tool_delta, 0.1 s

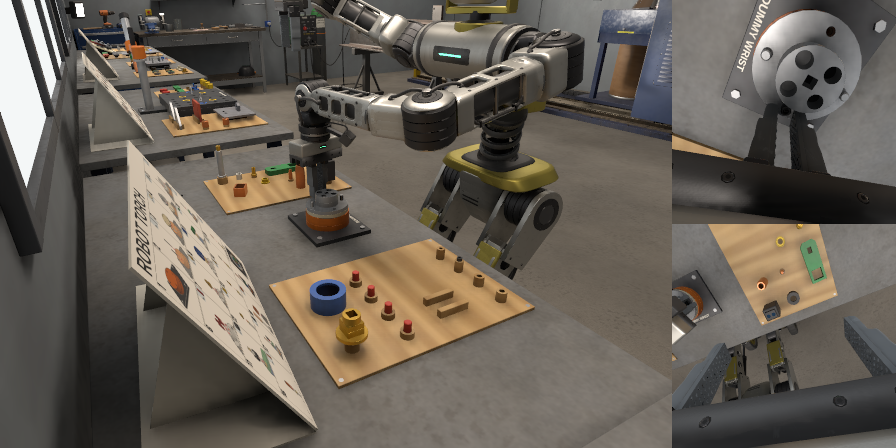R -114 95 1207, 0 100 0, -30 0 96, 110. L -50 385 963, 0 100 0, -75 0 -66, 14. Base. Camera 1236, -1 44 90, 100 2 0

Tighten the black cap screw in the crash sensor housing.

R500500501 L500503501500500456500 B500500500
